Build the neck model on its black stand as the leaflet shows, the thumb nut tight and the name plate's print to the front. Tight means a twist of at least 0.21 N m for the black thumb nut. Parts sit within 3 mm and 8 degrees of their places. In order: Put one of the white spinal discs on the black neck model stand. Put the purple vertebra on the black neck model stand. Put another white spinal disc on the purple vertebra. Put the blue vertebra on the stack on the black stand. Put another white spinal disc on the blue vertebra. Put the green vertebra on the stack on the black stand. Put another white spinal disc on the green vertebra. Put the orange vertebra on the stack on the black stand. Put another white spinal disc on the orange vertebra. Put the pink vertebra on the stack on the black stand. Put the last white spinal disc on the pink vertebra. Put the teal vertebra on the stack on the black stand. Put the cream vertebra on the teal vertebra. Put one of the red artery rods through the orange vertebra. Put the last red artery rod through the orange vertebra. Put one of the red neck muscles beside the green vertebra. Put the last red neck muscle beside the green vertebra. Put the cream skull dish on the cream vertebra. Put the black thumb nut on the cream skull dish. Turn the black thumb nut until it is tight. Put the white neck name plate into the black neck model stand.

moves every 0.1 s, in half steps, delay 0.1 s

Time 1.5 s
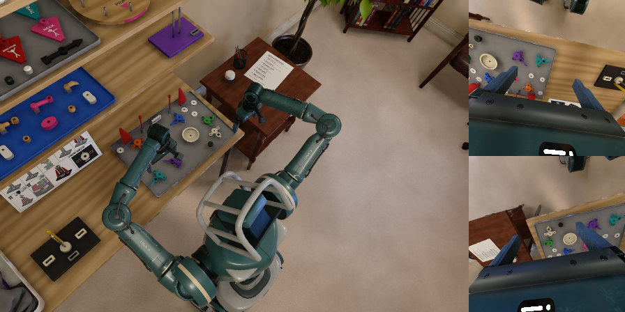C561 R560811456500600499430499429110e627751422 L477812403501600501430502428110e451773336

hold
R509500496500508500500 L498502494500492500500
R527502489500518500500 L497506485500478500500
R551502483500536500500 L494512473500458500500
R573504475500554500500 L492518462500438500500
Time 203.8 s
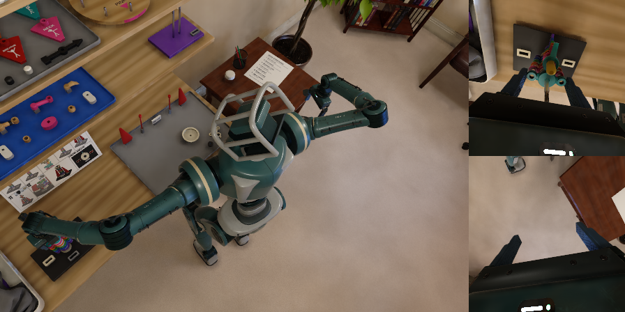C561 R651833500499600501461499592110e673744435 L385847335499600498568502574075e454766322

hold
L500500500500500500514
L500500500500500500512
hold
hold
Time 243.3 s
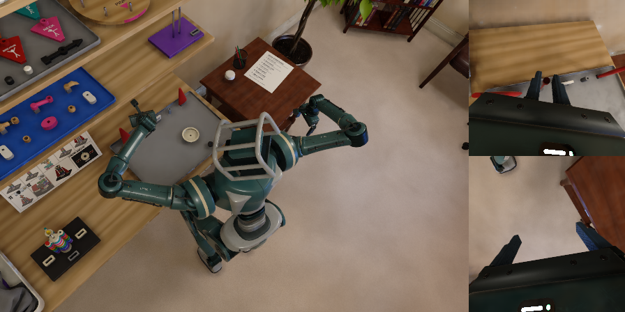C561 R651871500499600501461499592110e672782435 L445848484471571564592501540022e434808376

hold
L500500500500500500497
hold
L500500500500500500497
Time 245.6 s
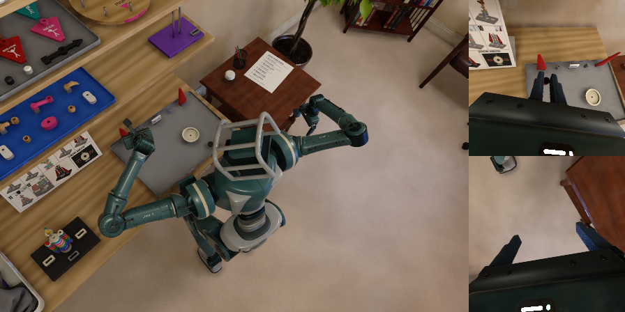C561 R651871500499600501461499592110e672782435 L443818435463570561586501551013e442816335

L457456377500488500500
L456460375500486500500e528554459
L456462373498486500500e522550472
L456468375498488500500
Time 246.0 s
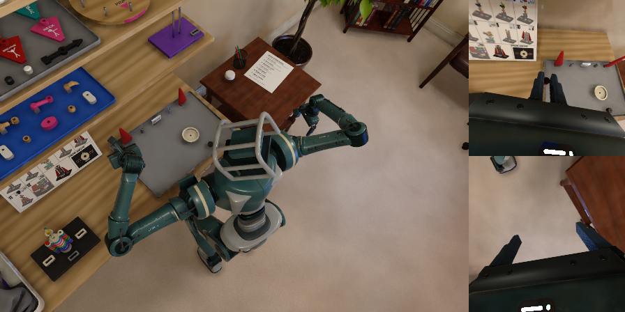C561 R651872500499600501461499592110e672783435 L434808409458571557581501558013e448827326

L456472373500488500500
L456480371500486498500e531526467
L456482371498486498500e540510457
L456486371498486500500e547502452
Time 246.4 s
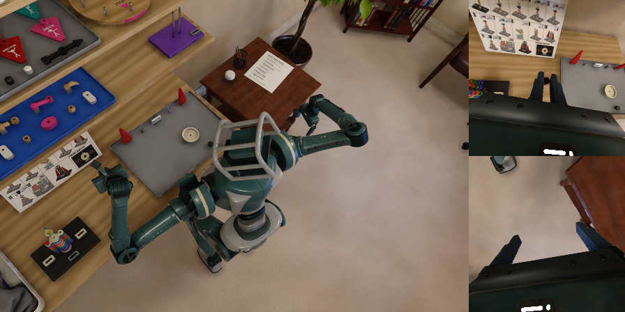C561 R651871500499600501461499592110e672782435 L425803383454571553576500565013e454833319

L454488372498486500500e553498449
L442492375498486500500e551486454
L425494384500488500500e554476455
L408500403500490502500e547462462
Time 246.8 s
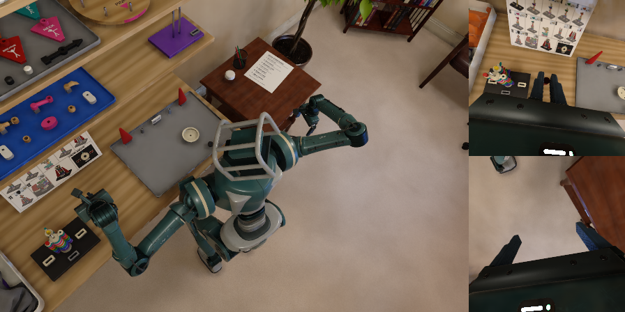C561 R651871500499600501461499592110e672782435 L416801360450571549570501571013e462832311

L395504423498492502500e531448475
L399508447498494502500e501456496
L418510470
L448508488
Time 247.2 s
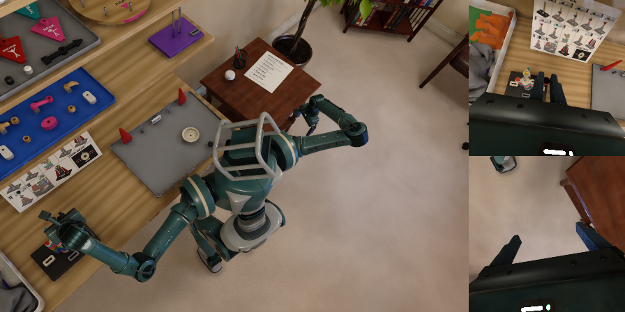C561 R651871500499600501461499592110e672782435 L395801343447571547567501574013e468823307

L475502496
hold
L498500500500498500500
hold
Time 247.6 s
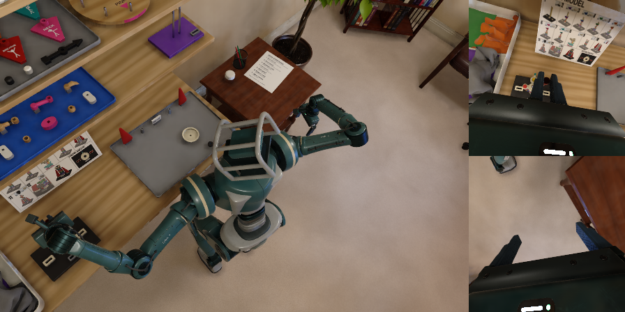C561 R651871500499600501461499592110e672782435 L389802341446571546566501575013e465822308

hold
hold
L500502500
L500508500
L500510502
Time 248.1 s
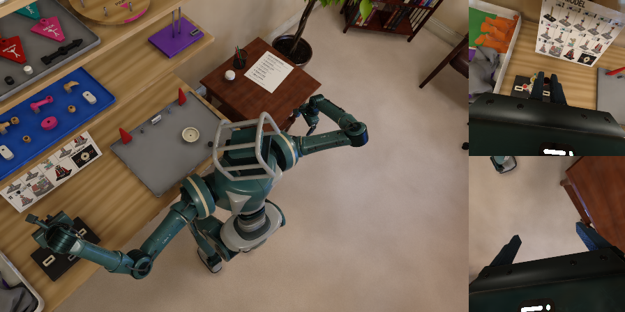C561 R651871500499600501461499592110e672782435 L388803341446571546566501575013e466822308

L500508502
L498506500
L498508498
L500510500
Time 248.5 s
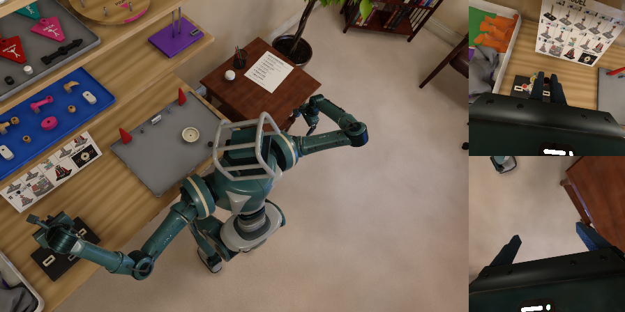C561 R651871500499600501461499592110e672782435 L388805341446571546566501575013e467823308

L502512500
L500512500
L500510500
hold
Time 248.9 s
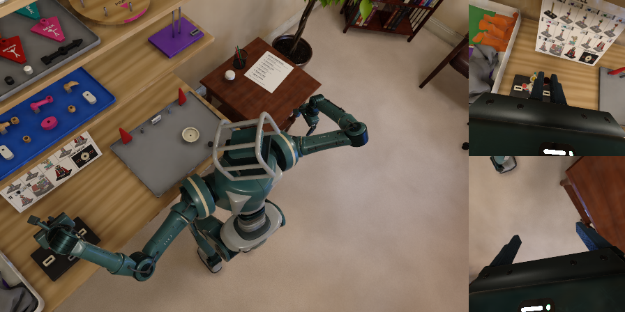C561 R651871500499600501461499592110e672782435 L388807342446571546566501575013e468824307

hold
hold
L500518500
L500538500
L500548500
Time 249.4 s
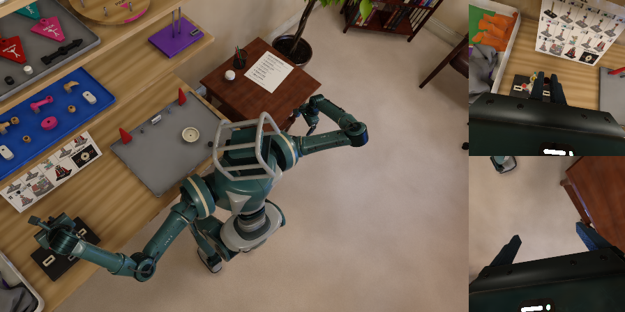C561 R651871500499600501461499592110e672782435 L388810342446571546566501575013e470825305

L500552500
L500554500
L500554500e519530493
L500554500
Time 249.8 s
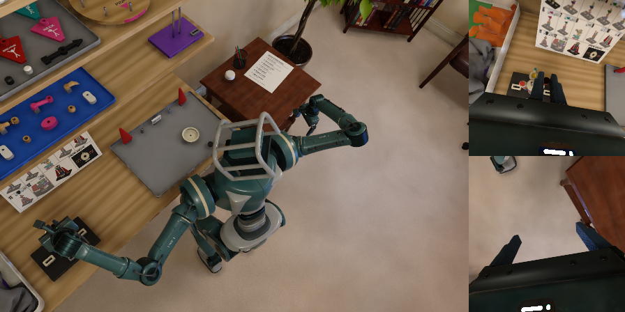C561 R651871500499600501461499592110e672782435 L388821342446571546566501575013e475830303

L500554500
L502552500
L502548500
L500540500
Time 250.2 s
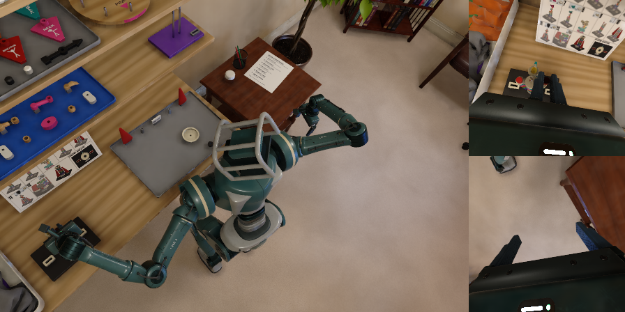C561 R651871500499600501461499592110e672782435 L388831342446571546566501575013e479834302

L500530500
L500516500
hold
hold
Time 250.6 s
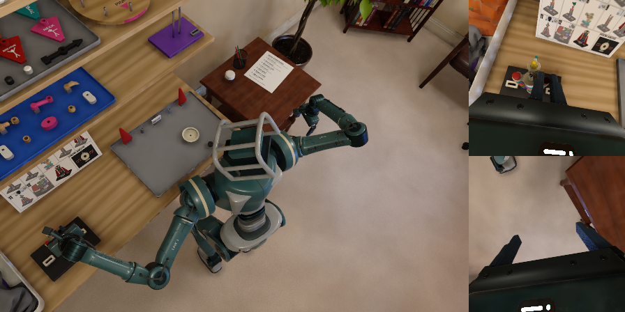C561 R651871500499600501461499592110e672782435 L388838342446571546566501575013e481836301

L500498500500500500510
hold
L500500500
hold
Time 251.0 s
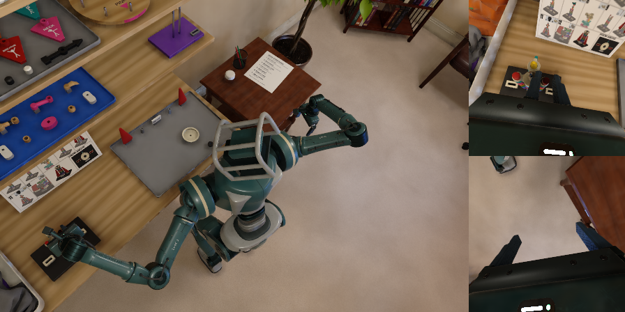C561 R651871500499600501461499592110e672782435 L388838342446571546566501575023e481836301

L502498498
L512482488
L527466478e510500496
L547454476
L566450484
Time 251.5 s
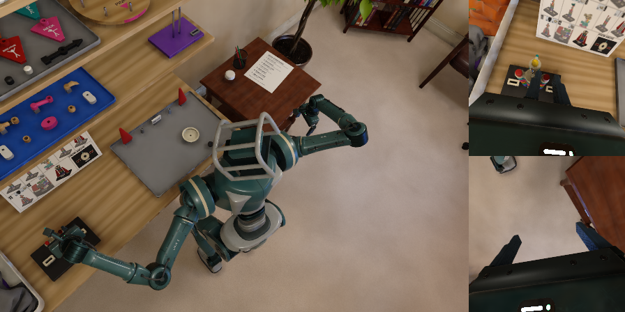C561 R651871500499600501461499592110e672782435 L392833339446571546566501575023e484836300

L589464514
L605484550498502498504e555518487
L600502582495506495500e536516494
L581516601492510489500
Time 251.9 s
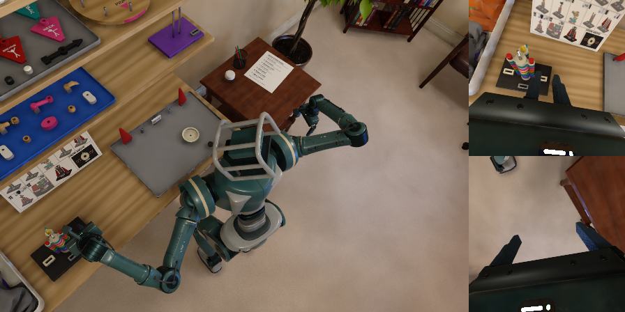C561 R651872500499600501461499592110e672782435 L412827344447571545566502575027e493838298

L554528615487514484500
L536538624483516480500
L522542628479520481500e412452522
L518544627479524481503e396452536
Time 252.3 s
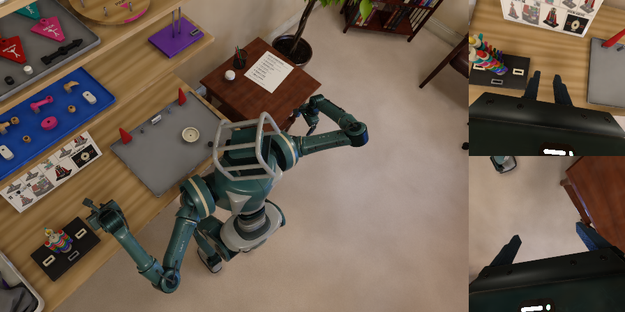C561 R651871500499600501461499592110e672782435 L423833369460582541573502568027e483830299

L515542625479532481500e387458552
L515542625477542483505e381464569
L515542625476554488500
L517540623474562490500
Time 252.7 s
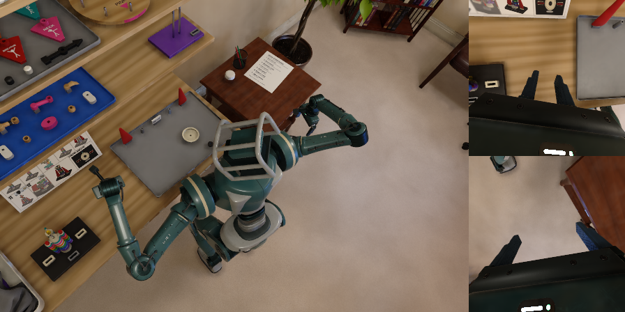C561 R651871500499600501461499592110e672782435 L426842395481592534589502546033e458822314

L516536615475568494500
L513534607477572495503
L511530597478574499500
L509528594478576503500
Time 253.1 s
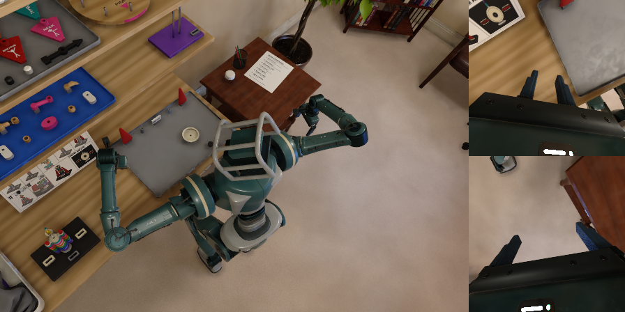C561 R651871500499600501461499592110e672782435 L430850419500598521600501496036e439821340

L506530592481576507500
Re500500500 L501530595481574509500e470500622
L479526600485562510500
L458520604489548510506
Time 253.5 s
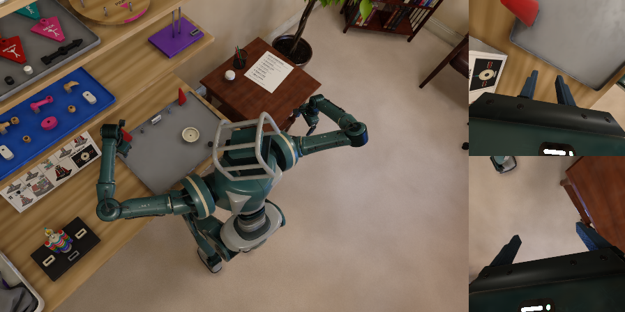C561 R651871500499600501461499592110e672782435 L431856438502600505583501444036e433821367

L452514582495528507500
L458506555499512504500
L473500524502502502497
L489500508502500502500
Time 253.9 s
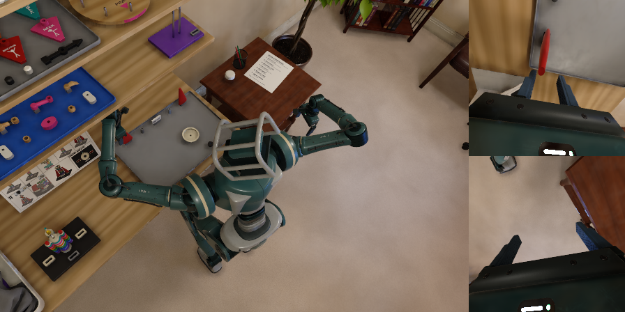C561 R651871500499600501461499592110e672782435 L422859453499600500571501430040e433821382

hold
hold
hold
L507502509500496500500
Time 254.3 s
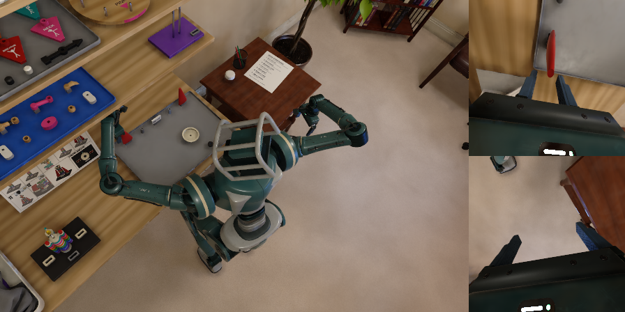C561 R651871500499600501461499592110e672782435 L421859453499600501571502430039e433821382

L516504522
L521506529500496500500
L523504529500496500500
L520502525
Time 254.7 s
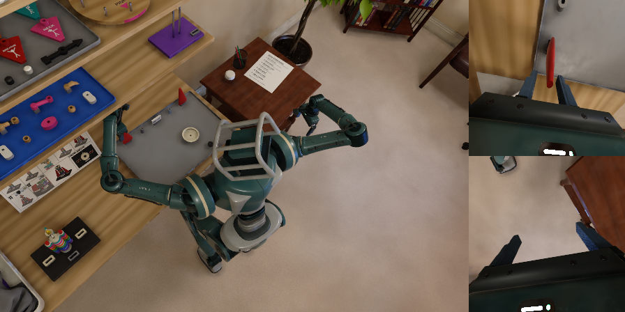C561 R651871500499600501461499592110e672782435 L425860458499600501573502432039e434822386

L517502520
L510500511
hold
hold
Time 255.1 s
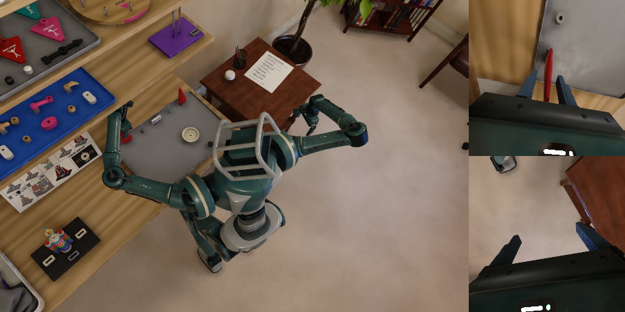C561 R651871500499600501461499592110e672782435 L428860461498600501573502432039e434822389

L500500500
L500500500500500500462
hold
hold
hold
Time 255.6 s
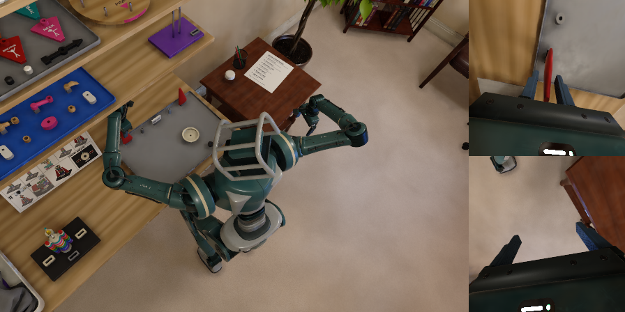C561 R651871500499600501461499592110e672782435 L428860461499600501573502432023e434822389

hold
hold
L500498500
L502484498
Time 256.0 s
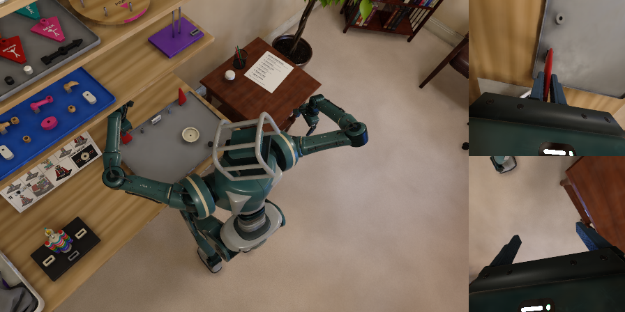C561 R651871500499600501461499592110e672782435 L428860461498600501573502432013e434822389

L507468493
L533470466
L555484437502494498500
L550494405505476495500
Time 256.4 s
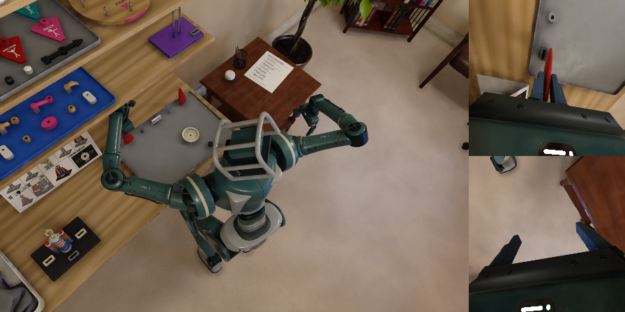C561 R651872500499600501461499592110e672782435 L434855455498600502574502433013e433821382

L532494384509456493500
L511494373515440490500
L492496374517430489500
L480496374519426493500
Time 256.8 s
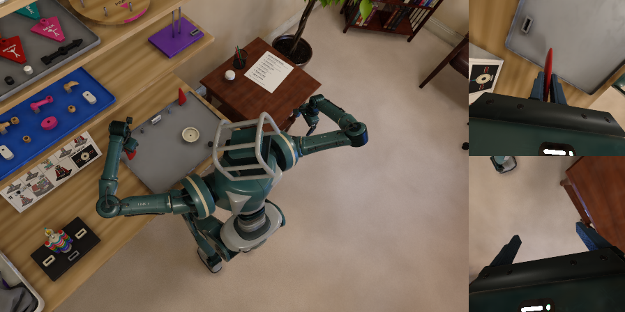C561 R651871500499600501461499592110e672782435 L437854430502599512595502468013e435822351

L476492374519424495500
L476492374520424499500
L474492372518424501500e604498362
L470492373519426505500e612506385
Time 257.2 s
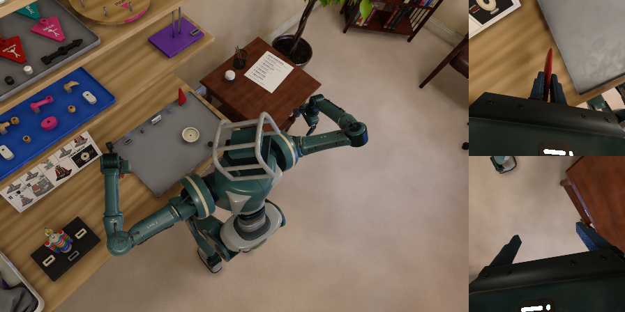C561 R651871500499600501461499592110e672782435 L432853407494597524598502518013e448820326

L468490373517426507500e616514403
L468490373513424508500
L466490372509424507500
L464488370505422507500
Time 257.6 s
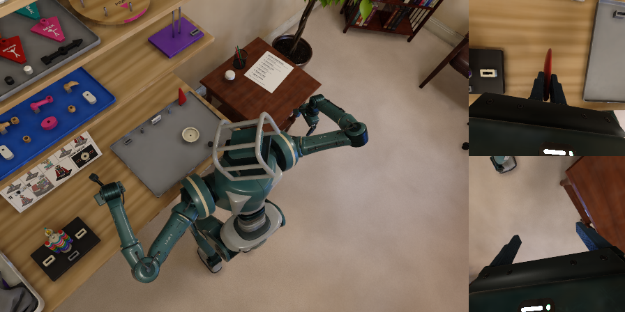C561 R651871500499600501461499592110e672782435 L424850380474593527574501568013e472822304

L462486370503422506500e571500473
L462482370500422502500e550496484
L462482370497424496500e531482491
L460480373496424490500e508470499
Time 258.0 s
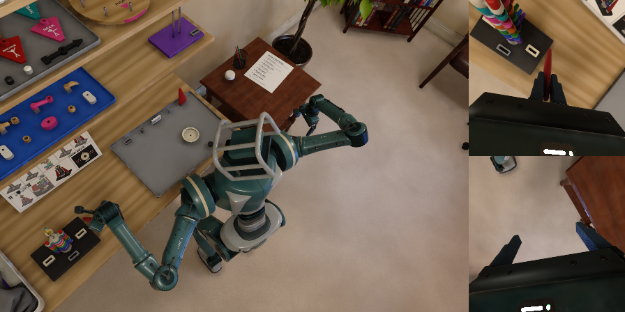C561 R651871500499600501461499592110e672782435 L415847353461592509525501597013e489822297

L459476381498424484500e481468507
L459472393502426475500
L461472405508430470500e451450522
L454472416511434470500e442438531
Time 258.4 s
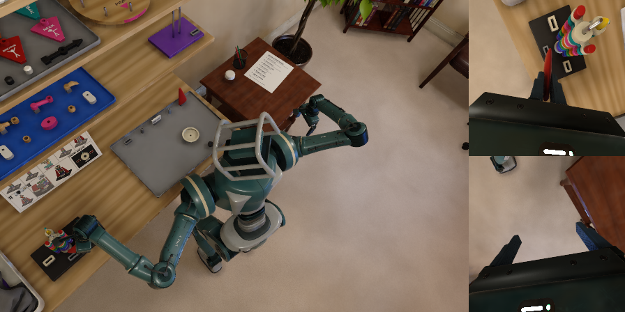C561 R651871500499600501461499592110e672782435 L405842325479597491464500593013e484812299

L448474427512438472500e436430542
L434488454513448478500e423442554
L421506484512460484500e407478563
L416518505510470488500
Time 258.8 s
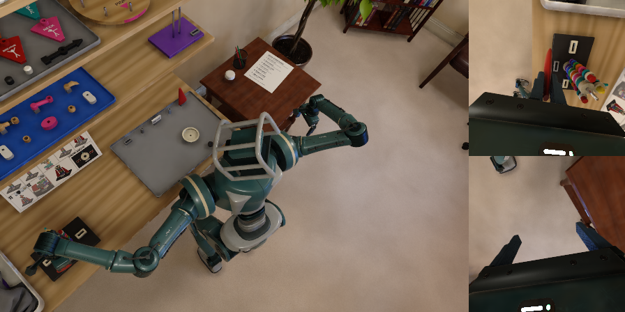C561 R651872500499600501461499592110e672782435 L391838313498600497431501572013e467802310

L423528522505482493500
L435534536
L438534544
L451540536
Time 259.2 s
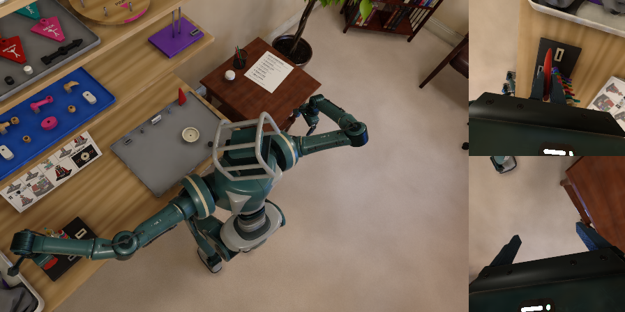C561 R651871500499600501461499592110e672782435 L377844319501600499425502566013e451807324

L468546525
L484534515
L495518507
L498510502
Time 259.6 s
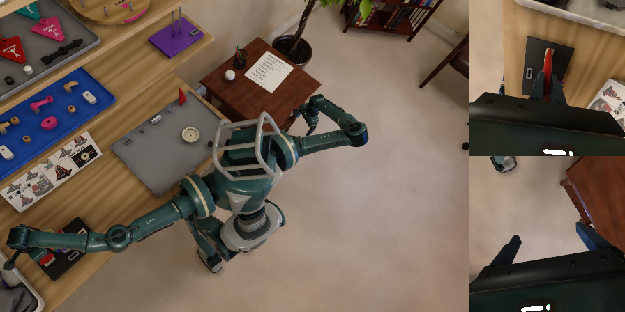C561 R651871500499600501461499592110e672782435 L372851322501600499425502567013e448810327

L500510500
L500508502
hold
L500500500
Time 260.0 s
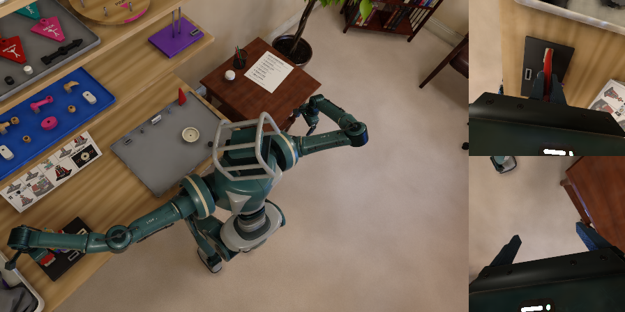C561 R651871500499600501461499592110e672782435 L372853323501600499426502567013e448811327

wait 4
L500502498
L498504498
hold
L500502500
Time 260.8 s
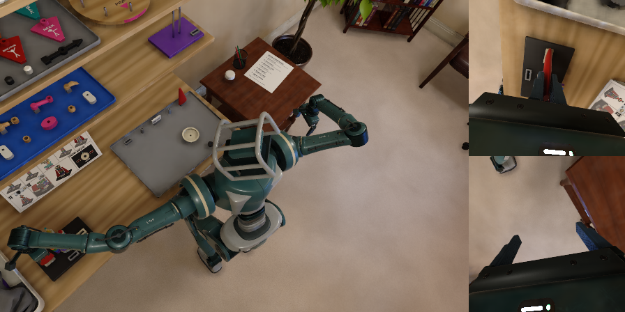C561 R651871500499600501461499592110e672782435 L372853322502600499426502567013e447811327

L500502500
L502504500
L502508500
L502508500
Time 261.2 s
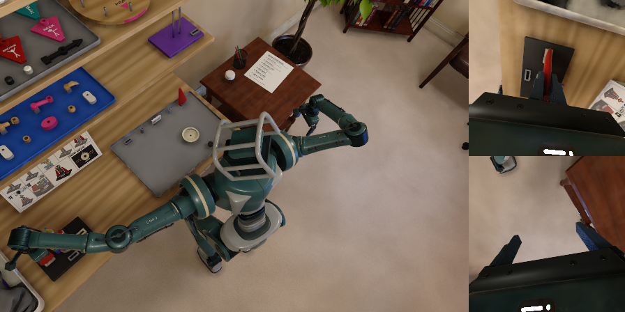C561 R651871500499600501461499592110e672782435 L372854322501600499426502567013e448811327

L502508500
L502510500
L502510500
L500500500500500500500
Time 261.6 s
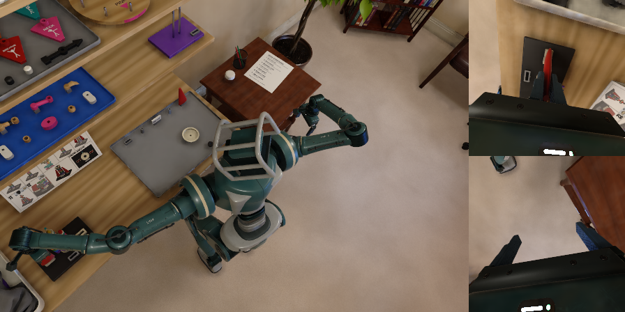C561 R651871500499600501461499592110e672782435 L372856322501600499426501567013e448811326

hold
hold
hold
hold
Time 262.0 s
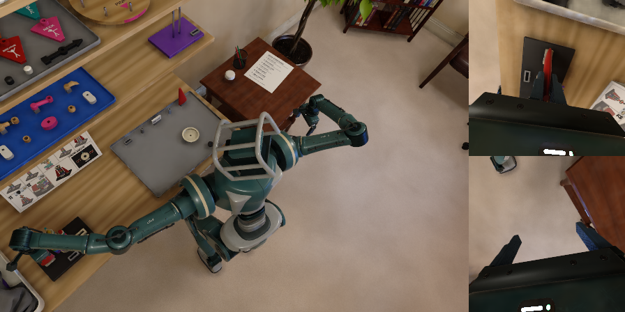C561 R651871500499600501461499592110e672782435 L372856322501600499425501567013e448811326

hold
L500500500500500500514
L502500500500500498513
hold
L500500500500500500500
hold
